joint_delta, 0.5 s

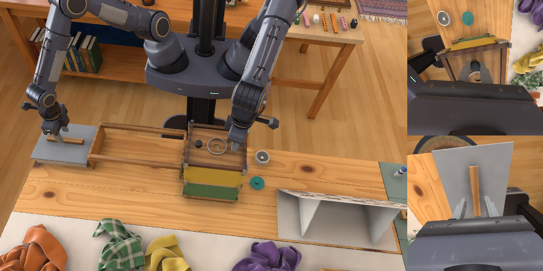R joints 29 41 -14 89 -11 39 59, 410 -493 99, 0 0 -100, -100 0 0, 42. L joints -24 35 -15 90 -13 61 92, 488 142 278, 0 0 -100, 97 -26 0, 22. Torso joints 568. Camera 1058 41 1122, -57 -1 -82, -9 99 6

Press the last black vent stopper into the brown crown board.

L506505500508504487500491
